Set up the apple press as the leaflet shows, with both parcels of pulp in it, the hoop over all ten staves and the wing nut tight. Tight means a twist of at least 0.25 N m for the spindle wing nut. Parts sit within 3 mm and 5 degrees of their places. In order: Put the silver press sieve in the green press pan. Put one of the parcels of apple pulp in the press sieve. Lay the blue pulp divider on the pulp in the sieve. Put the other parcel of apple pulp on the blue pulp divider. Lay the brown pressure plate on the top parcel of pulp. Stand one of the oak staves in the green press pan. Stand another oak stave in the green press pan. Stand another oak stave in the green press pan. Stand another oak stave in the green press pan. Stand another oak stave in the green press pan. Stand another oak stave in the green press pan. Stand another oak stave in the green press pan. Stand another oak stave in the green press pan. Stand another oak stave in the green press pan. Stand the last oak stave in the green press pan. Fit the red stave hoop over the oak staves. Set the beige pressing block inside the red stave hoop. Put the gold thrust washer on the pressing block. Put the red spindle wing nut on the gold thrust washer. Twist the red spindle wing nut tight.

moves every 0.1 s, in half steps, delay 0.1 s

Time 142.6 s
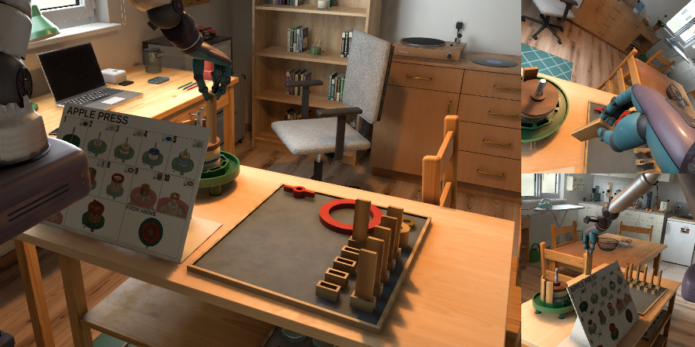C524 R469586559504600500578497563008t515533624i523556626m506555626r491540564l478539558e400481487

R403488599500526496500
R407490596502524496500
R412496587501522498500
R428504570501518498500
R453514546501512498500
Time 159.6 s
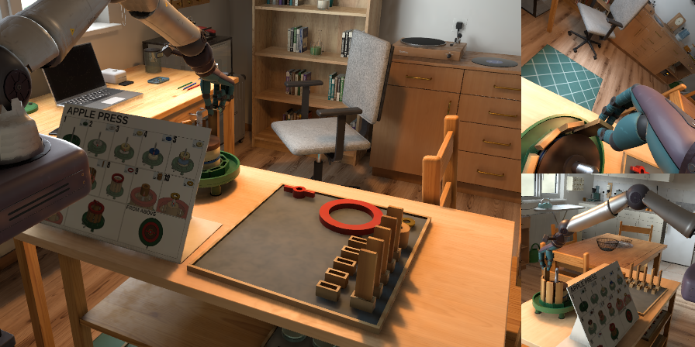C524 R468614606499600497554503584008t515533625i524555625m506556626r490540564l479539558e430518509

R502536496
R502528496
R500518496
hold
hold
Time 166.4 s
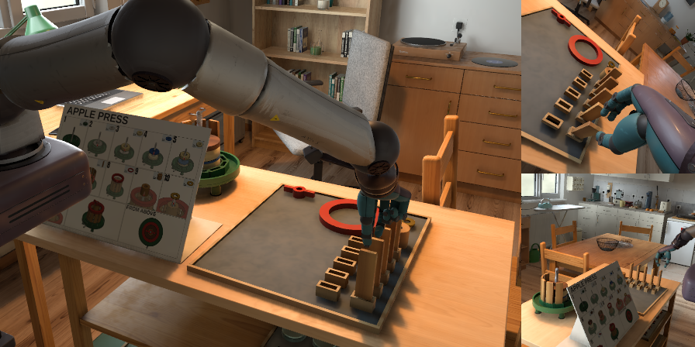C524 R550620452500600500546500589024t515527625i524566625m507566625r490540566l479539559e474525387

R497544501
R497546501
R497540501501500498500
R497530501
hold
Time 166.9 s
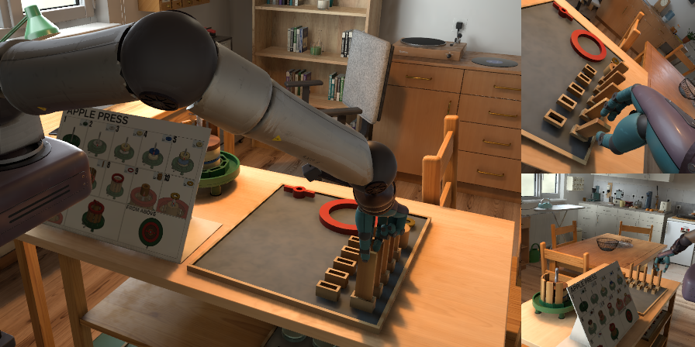C524 R550629452500600500546500589024t515527625i524566625m507566625r490540566l479539559e476530387

hold
hold
Rt500507500i500495500m500495500
hold
Rt500507500i500495500m500495500
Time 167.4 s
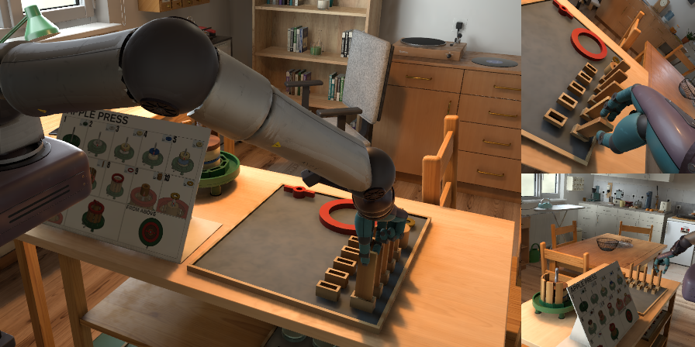C524 R550630452501600500546500589019t515530625i524564626m507564625r490540566l479539559e476531387

Rt500506500i500494500m500495500
R498500499t500506500i500495500m500495500
Rt500506500i500494500m500495500
R498496499t500502499i499498499m500499499
R497478501t500504498m500499499r500500499
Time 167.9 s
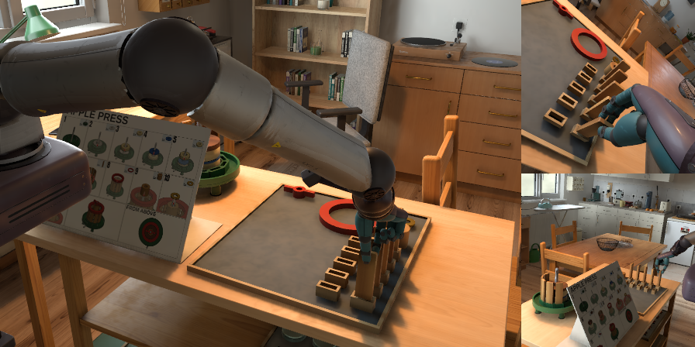C524 R550630452501600500546500589007t515536626i524558626m507558626r490540566l479539559e476531387

R497456501l500500499
R497430501r500501498
R493416501
R471418512
R444428527
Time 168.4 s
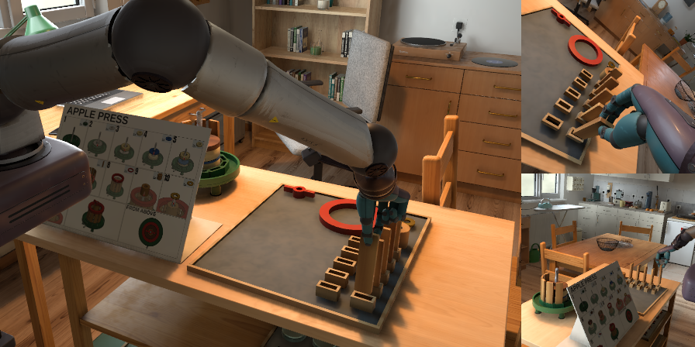C524 R549619452501600500546499589007t515536625i524558625m507558625r490541564l478539558e474525387

R415444545
R396458554
R383470560
R378474560
R377474562
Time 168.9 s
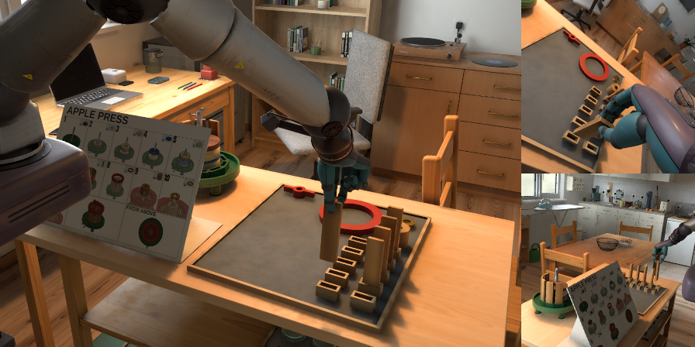C524 R531609462501600500546499589007t515536625i524558625m507558625r490541564l478539558e467508388

R377474562
R379474563
R384474561
R401478552
R421484539
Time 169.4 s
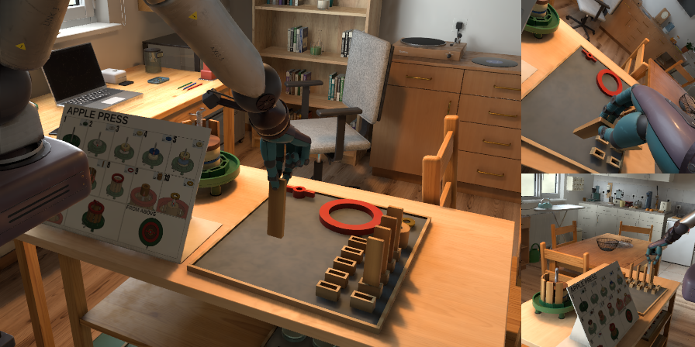C524 R507604475501600500546500589007t515536625i524558625m507558625r490541564l478539558e459492397

R452490523
hold
hold
hold
hold
R493492517
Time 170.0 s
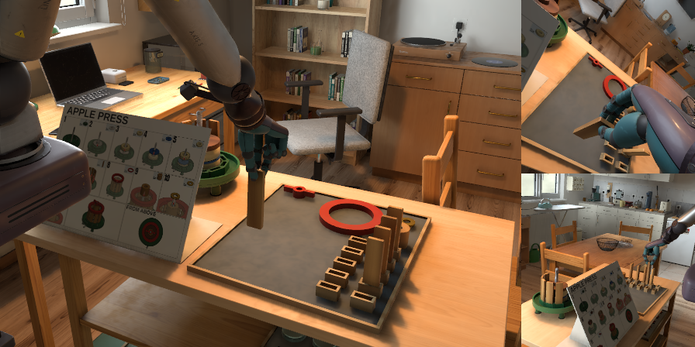C524 R499602478501600500546500589007t515536625i524558625m507558625r490541564l478539558e456486403

R487486538
R476476568
R470470594500502500500
R463464610
R460460618
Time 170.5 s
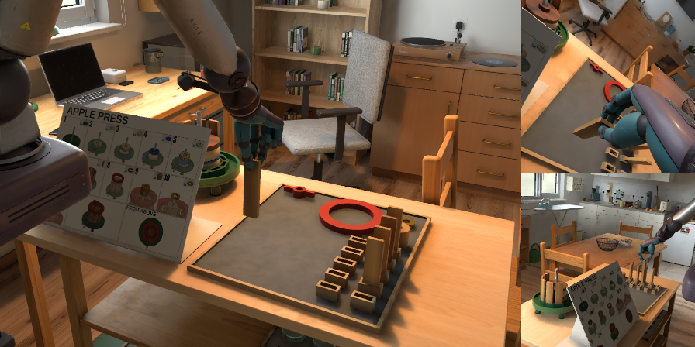C524 R497600485500600500546500589007t515536625i524558625m507558625r490541564l478539558e455482412

R457458621501502498500
R456460623
R454462622503502499500
R453462621503502499500
R451464620503504499500
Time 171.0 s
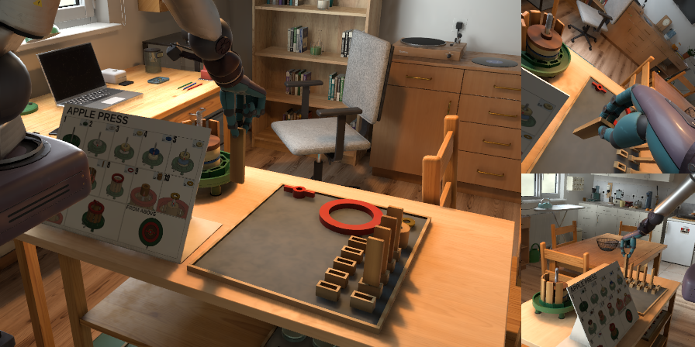C524 R488592513501600500547499588007t515536625i524558625m507558625r490541564l478539558e448474436

R449464620
R446466621
R443470619501502498500
R439474618
R435478616501502498500
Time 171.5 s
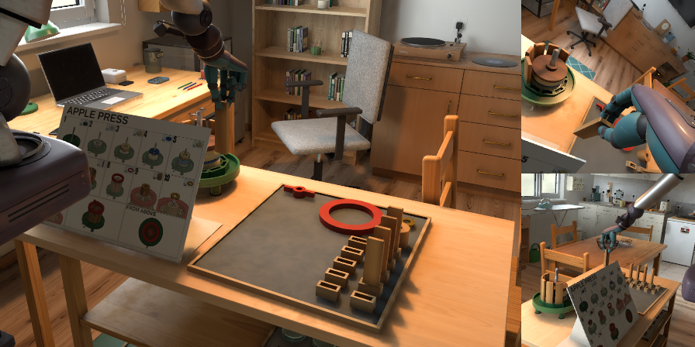C524 R477585538501600501549499587007t515536625i524558625m507558625r490541564l478539558e434471458

R428484613501502498500
R423490609501502498500
R419496607501502498500
R417500602501502498500
R423506594501502498500
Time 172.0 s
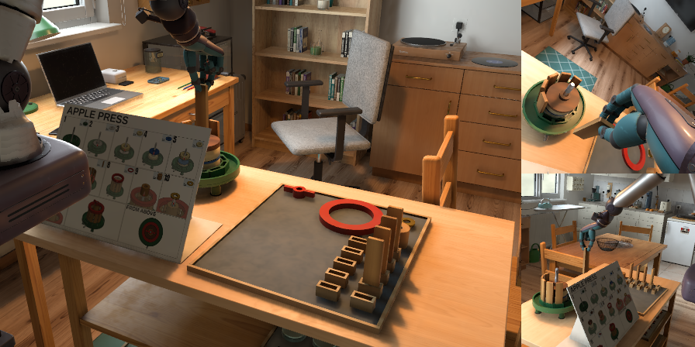C524 R465583559502600501551498586007t515536625i523558625m507558625r490541564l478539558e419475475

R432512580501502498500
R453518556
R473520530503502499500
R489516511
hold
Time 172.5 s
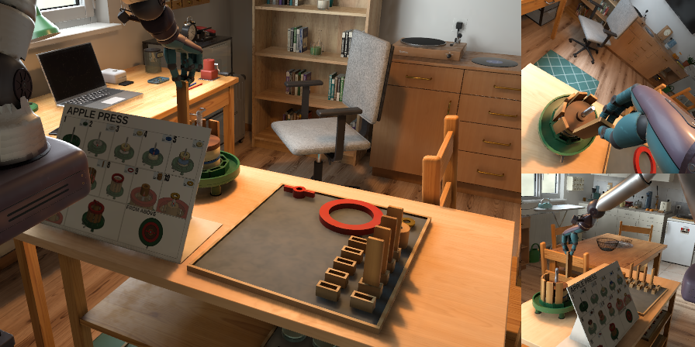C524 R450585577503600501552498585007t515536625i523558625m507558625r490541564l478539558e407481487

hold
hold
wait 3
R502498494
R505498493
hold
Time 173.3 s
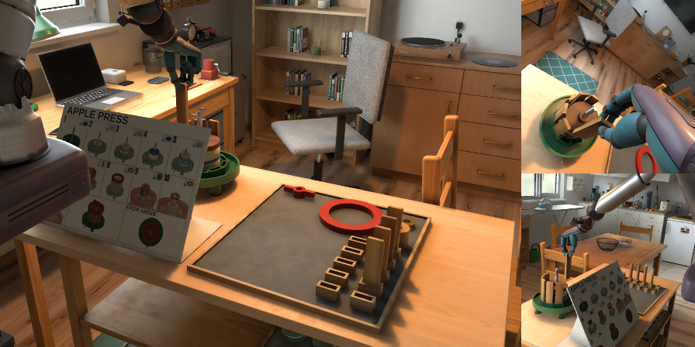C524 R450587578503600502552497585007t515536625i523558625m507558625r490541564l478539558e406482488

hold
hold
hold
R501508498
R501524498500498500500
R500550500
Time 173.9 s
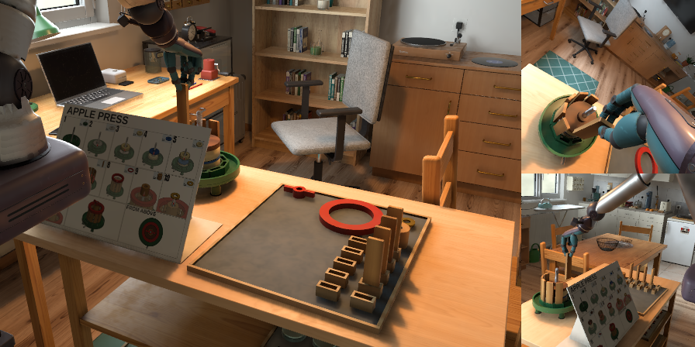C524 R450587577503600502552497585007t515536625i523558625m507558625r490541564l478539558e407482488

R501574498
R501592498
R502598496501500498500
R502590496
R502574496
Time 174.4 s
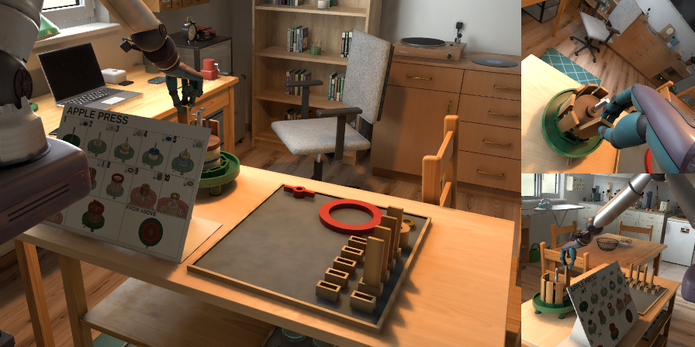C524 R450604577503600501551497586007t515536625i523558625m507558625r490541564l478539558e408489495

R502558496
R502548496
R501544498
R501542498
R501538498
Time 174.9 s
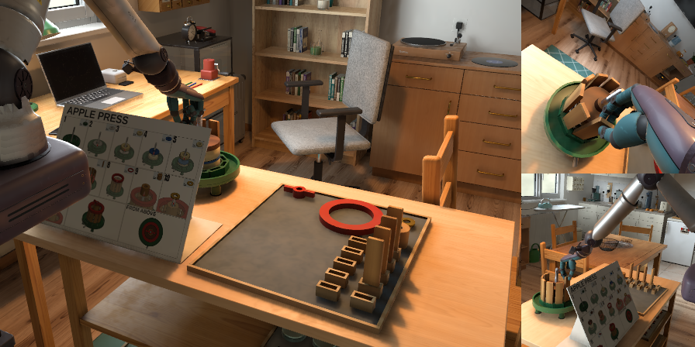C524 R450616577504600502552497586007t515536625i523558625m507558625r490541564l478539558e407497502

R502530496
R500520496
hold
hold
hold
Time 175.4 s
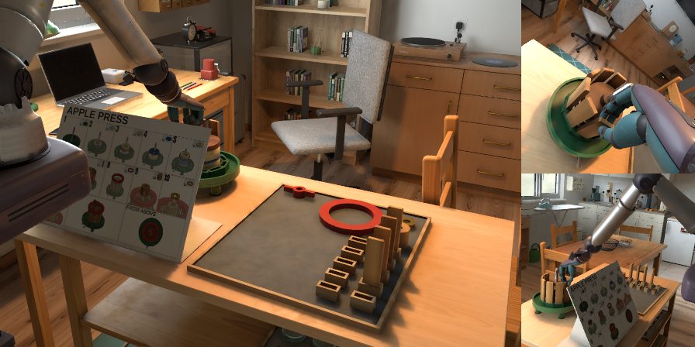C524 R450621577504600502552497586007t515536625i523558625m507558625r490541564l478539558e407501505

Rt500502500l500500499
Rt500501500i500499500m500499500l500500499
Rt500499500i500501500m500501500l500500501
Rt500497500i500504500m500504500l500500501
Rt500495500i500506500m500506500
Rt500492500i500508500m500507500r500500501
Ri500505500
Rr500500502l501500501
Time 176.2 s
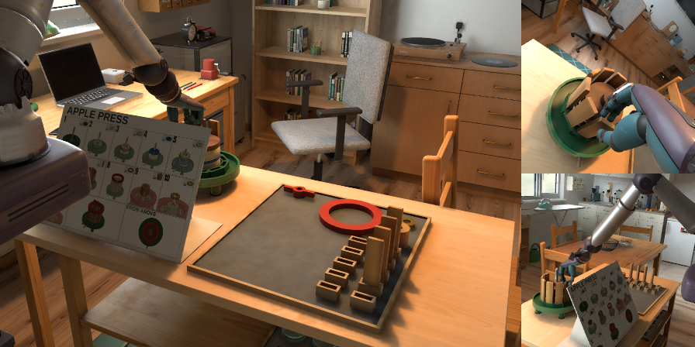C524 R450621577504600502552497586021t515529625i524565625m507565625r490541564l478539559e407501505

Rr500499501
hold
R502494496
R502476496
R505454493
R524434473497500501500
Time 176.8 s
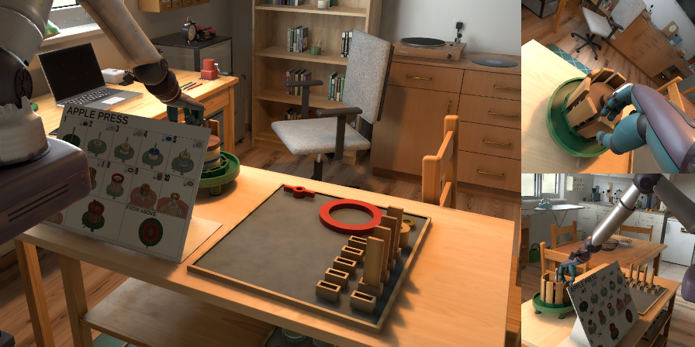C524 R450621577504600502552497586025t515527625i524566625m507567625r490540566l479539560e407500505

R547426448494500504500
R570432423491498505500
R585444409491498507500
R590456401491498507500
R594464398489498506500
